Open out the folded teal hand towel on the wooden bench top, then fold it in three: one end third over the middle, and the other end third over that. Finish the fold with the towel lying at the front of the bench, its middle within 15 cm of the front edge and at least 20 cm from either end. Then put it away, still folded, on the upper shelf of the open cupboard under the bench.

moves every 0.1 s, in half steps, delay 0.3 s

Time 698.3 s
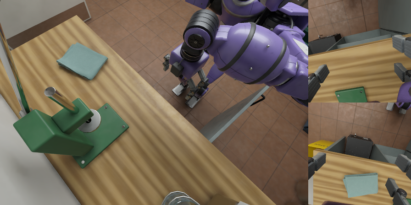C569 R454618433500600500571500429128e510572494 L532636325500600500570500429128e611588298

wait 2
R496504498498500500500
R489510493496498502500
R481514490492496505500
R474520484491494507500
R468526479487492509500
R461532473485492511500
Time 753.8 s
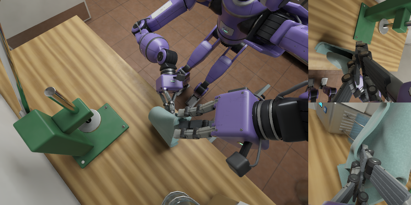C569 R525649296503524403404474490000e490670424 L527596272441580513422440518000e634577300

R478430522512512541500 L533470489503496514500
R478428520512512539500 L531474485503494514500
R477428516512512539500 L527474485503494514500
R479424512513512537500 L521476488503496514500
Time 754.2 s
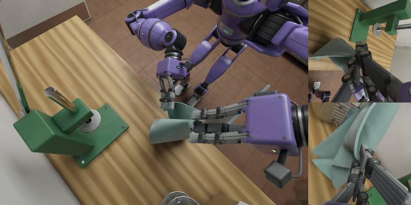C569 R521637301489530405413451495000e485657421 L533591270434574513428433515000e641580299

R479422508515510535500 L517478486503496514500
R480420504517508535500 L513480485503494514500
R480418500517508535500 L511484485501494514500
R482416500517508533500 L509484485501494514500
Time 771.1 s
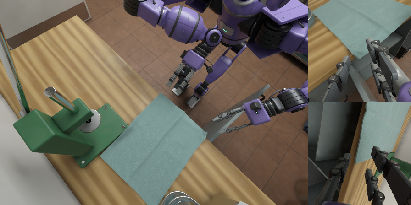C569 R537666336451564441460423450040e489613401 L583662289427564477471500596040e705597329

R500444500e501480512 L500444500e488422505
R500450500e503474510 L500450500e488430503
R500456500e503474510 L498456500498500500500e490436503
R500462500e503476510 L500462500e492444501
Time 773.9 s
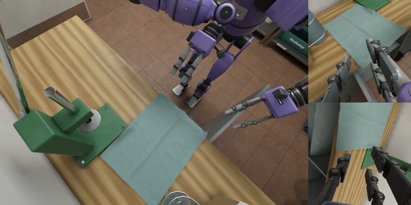C569 R537640336451564441459423450040e490603407 L583637289427564477471500596040e691548330

hold
hold
hold
hold
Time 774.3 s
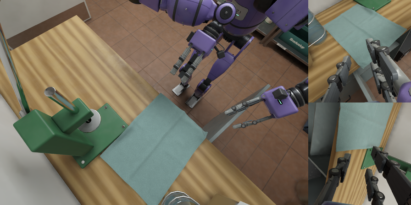C569 R537641336451564441459423450040e490603407 L583637289427564477471500596040e690547331

hold
Le494494503
Le494494503
Le492492503
Le492492503
R498504498500500500536 L500502500498502498500e492492501
R493514495e496486504 L498510502492506497500
R487530491e495474507 L496520504481512494500e491504491
R480548484e493476509 L495532507471520489500e488510483
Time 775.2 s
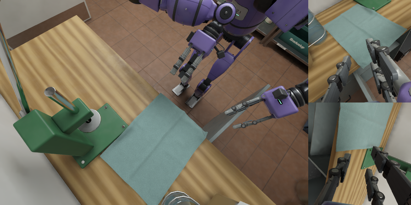C569 R537641336451564441459423450040e490604407 L583637289427564477471501596040e689546331

R474562480e493498511 L495542509462526483500
R472566477e491522515 L493544511456530484500
R470570477500498498500e494536517 L493546511456530484500
R472570479e497538514 L495546511458528484500
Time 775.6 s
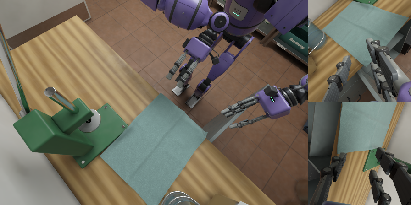C569 R534649333451564441460423450068e489600408 L582642290428565475482518597040e687547328

R474568480e501538510 L495546513458528482500
R480564484e503536506 L493546513458528480500
R487564489e503538506 L493550513458526480500
R491560491e504536502 L493550513460526480500e445518465
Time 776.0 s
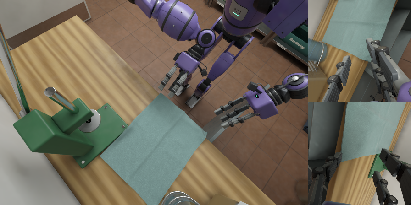C569 R527666328452564441459423450076e489608411 L581654292431565468511553584040e681552320

R493554493e506532501 L495548514462524477500e439514468
R495544494e506526501 L495542514466522479500e437512474
R498534498e504520500 L497536512470518481500e436510478
R502526500e504516500 L499534512474516482500e442514481
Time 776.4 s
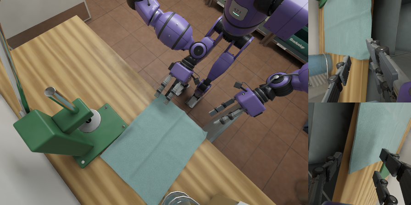C569 R525677326452564441459423450076e489614411 L579663295434565462532570563040e673555314

R502518504e502512502 L499532510481512486500e458520482
R507510507e502508502 L499530506489508493500e474524484
R511506515e502506500 L498528502496504496500e485526487
R516504521e502500498 L496524500e491524489
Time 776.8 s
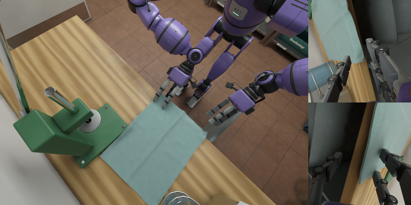C569 R524685325452564440459423450076e491619411 L578672298438565456551576540040e657559308

R518502520e501494494 L494520499e493522491
R516502517e501494492 L494516499e499520492
R509502511e501496494 L496510498e504516496
Re502496496 L500504500
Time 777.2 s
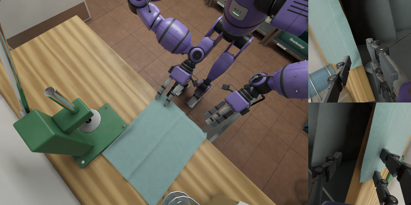C569 R527685328452564440459423451076e491620411 L578677298438565455553576537040e654564305

hold
hold
hold
hold
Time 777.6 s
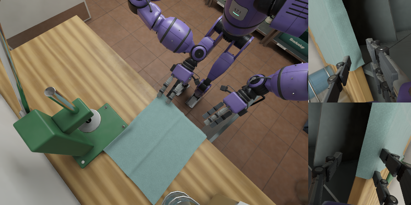C569 R529685330452564440459423450076e491618410 L577678298438565455553576537040e654567304

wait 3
L496498500502500502500
L492492505503502506500
L489484509505506510500e522502504
L485480513509510513500e533498505
L482474520511512515500e543500506
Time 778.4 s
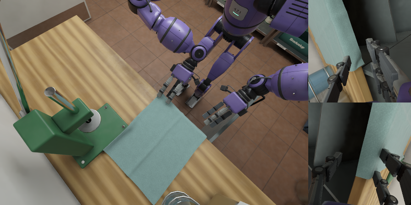C569 R529685330452564440459423450076e491618410 L576678298437564456552576538040e655567304

L480468524514514517500e553504509
L481464530514518519500e561506510
L483460538514522519500e568512514
L488460543516524519500e576522517
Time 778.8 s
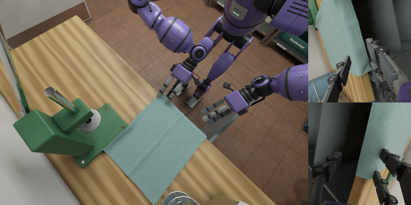C569 R529685330452564440459423450076e491618410 L573673301428560465547579540040e661567305

L496466547516526517500e584534520
L504470548513528513500e584540522
L511478549509528507500e583548524
L519488548506528501500e583558528
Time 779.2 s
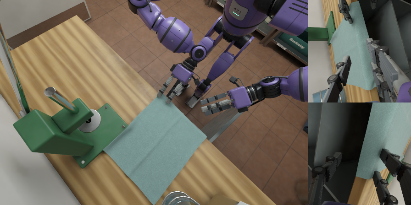C569 R529685330452564440459423450077e491618410 L570665310416553485543580542040e675569308

L522500544504526498500e575570529
L525514534499522494500e569582530
L524524522495516490500e565596532
L521532512491510487500e553602531
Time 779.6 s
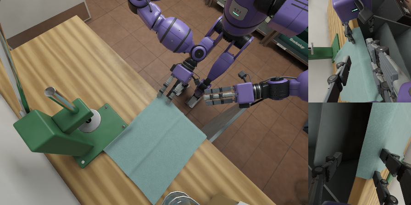C569 R529685330452564440459423450076e491618410 L573661321413550506548579537040e692579313

L518542496489504485500e535602529
L512544483486498483500e525600526
L509544471484490483500e511602527
L504540459482484484500e500600524
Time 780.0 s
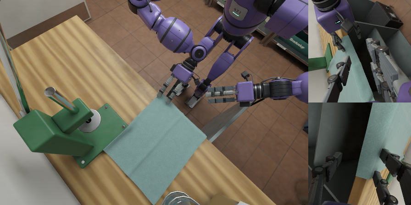C569 R529685330452564440459423450077e491619410 L578667324419557512558577528040e705598320

L500534454483478486500e492598523
R500502500 L497526450485474487500e486592521
L495518448485472491500e480586520
L493512450487472493500e473578517
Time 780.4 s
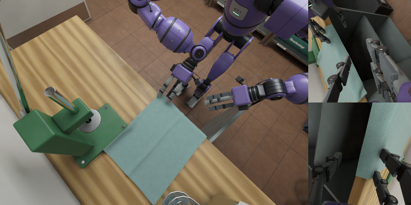C569 R529685330452564440459423450077e491618410 L579677316427568495565572525040e708626327

R500502500500500500500 L494506454489470495500e471570515
L494500460490472497500e471560515
L497500466492476499500e475550514
L497498472494480501500e479540510
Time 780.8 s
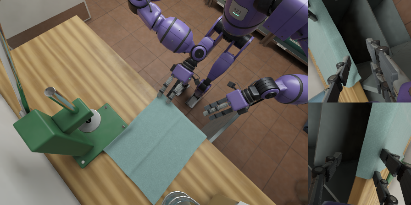C569 R529685330452564440459423450076e491619410 L578680306433570476563571531040e704639330

L500498480496484500500e483530508
L499496488496490500500
L499498494498494500500
L500500498
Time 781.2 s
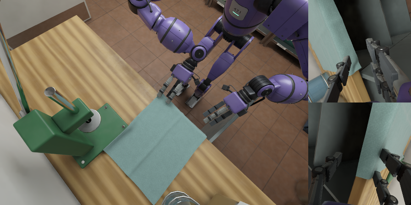C569 R529685330452564440460423451077e491619410 L578680299439569461557573538040e698652333

hold
hold
R500500500 L496504498498500500540
R502498500 L494506497498500500540
R502496500 L489510495500498500540
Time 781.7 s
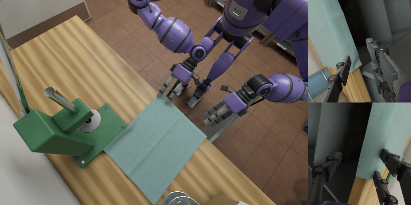C569 R529685330452564440460423451077e491619410 L577679298440568458556573539040e697653333

R502492500 L487510493500496502540
R500492500 L485512491498496502540
R500492498502502500500 L485512491498498500540
R498492496 L480510484498498500533
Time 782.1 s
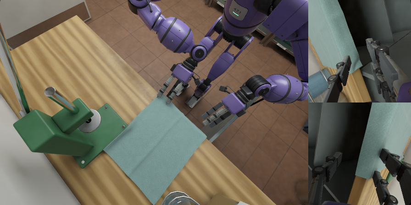C569 R529685330452564440459423450076e491618410 L576681297440568457555573539041e694655333

R495492492 L474508476
R491494491 L469508471
R487494487 L467504467
R482496482 L467502467
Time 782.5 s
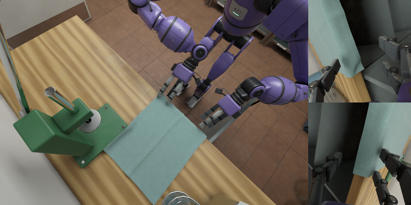C569 R529683330451565441459424450076e491617409 L572683295441567455554574539092e691658333

R480498480 L467500469
R482496482 L474494474
R487490487 L482488482
R493480495 L493478493
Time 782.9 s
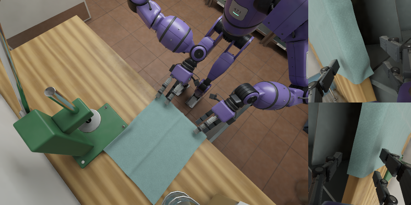C569 R526682327451565441459424450076e491616410 L565684288441567455554574540092e684659328

R500474502 L502470502
R504472504 L505462506
R506472503 L507462507
R504476504e498480498 L507470505
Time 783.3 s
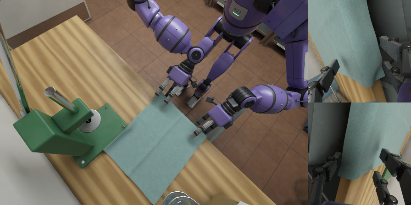C569 R523679324451565441459424450076e490613410 L561681284441567455554574540092e679658324

R502482504 L504480504
L502490502
R500498500
hold
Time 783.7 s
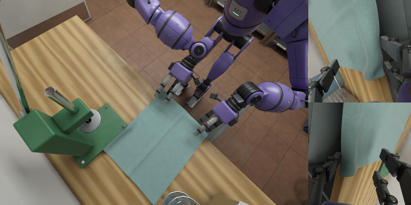C569 R524674325452565441459424450076e489610410 L562674285441567455554574539092e680655322

hold
R507502505498500500464 L507502505500500502460
R511504511 L513504513498500504460
R518508520498498502500 L522506520496500504460
R525510526 L530510525496500504500
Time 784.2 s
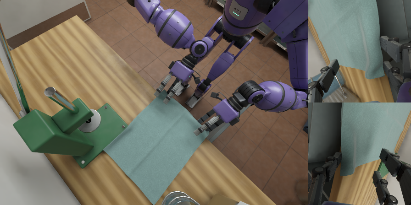C569 R524673326451564441459424450076e489610410 L563673286441567455554574540092e681655322

R527508528496500502500 L533508527497500506500
R524498524 L528500525497500506460
R515472515498500502500 L515472515498500504470
R500444500 L500446498
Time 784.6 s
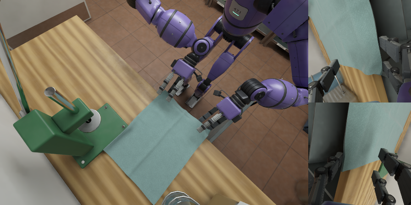C569 R528674329452563440460423451064e490612410 L567674290439564454552577538086e686656327

R471442471e490448505 L471444471
R447456445e489450509 L445456447e432490442
R431476428e493468509 L425476433
R426494422e496482504 L419494427
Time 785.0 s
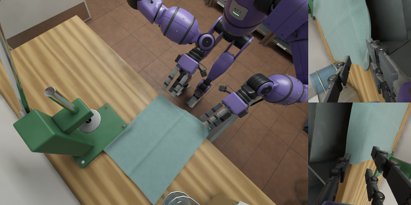C569 R531668333451561438461421452040e490610410 L571668293436561453549579537040e691654329

R424500419 L419500427
R424502421 L419500427
R424502421 L419500427
R426504420 L419504429
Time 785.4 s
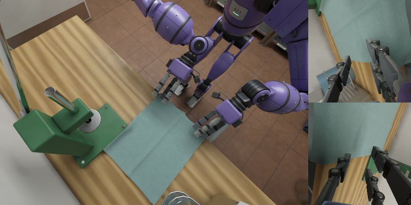C569 R516662316450562439461421452040e488602410 L554663277437562453549579537040e670653315

R433518424e516508474 L426518435e420504487
R444532433e518516472 L436532442
R462536455e514522479 L456538460
R480534478 L476534480
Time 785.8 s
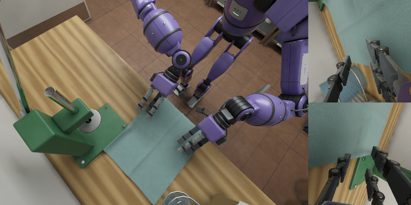C569 R501663301450562439461421452040e490603408 L539663263437562453549579537040e656651310

R493526491 L491524495
R498516496 L498516498
R500508498 L498510496
R498504498 L495504492
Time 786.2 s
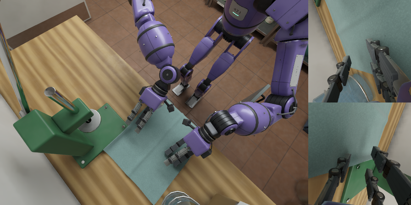C569 R493670290451562439461421452040e493606403 L528670254437562453549579537040e645653309

R493504495 L489504489
R491502491 L487502487
R493490493 L489490489
R500476500 L498476496
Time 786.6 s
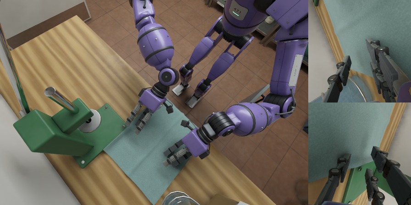C569 R492671290450561439461421452040e493608402 L527671253437561453549579537040e644653309

R514460517 L517460514
R529454535 L542454536
R547464556 L563466554
R563482570e482484528 L575484567e578508517
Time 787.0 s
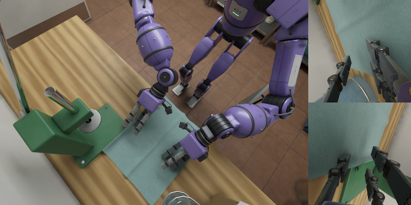C569 R491669288450562439461421452040e493606402 L526669251437562453549579537040e642652308

R570496578e486490525 L579496571e583512524
R572500580e490498519 L581502573
R574504580e493506515 L581504575
R574506581e497510508 L583504575
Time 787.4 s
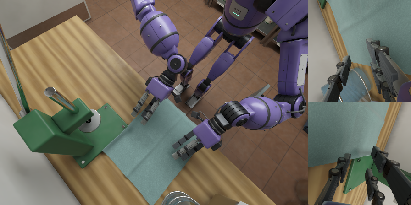C569 R501662300451561438461421452040e490602408 L538662262437561453549579537040e655651309

R576508579e500512500 L581506573
R574514578e505520491 L579514571
R567534568e509536487 L568534564
R556556557e515552485 L557556555
